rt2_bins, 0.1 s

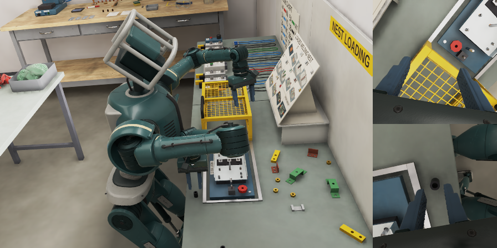R 196 -68 51, 1 -13 -99, -100 -8 0, 27. L 395 296 213, 8 -15 -98, -87 -49 0, 70. Base. Camera 381 -1114 986, -15 84 -52, 99 11 -11

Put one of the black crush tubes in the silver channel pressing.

0 128 127 124 126 128 130 191 128 128 128 128 128 128 94 128 128 128
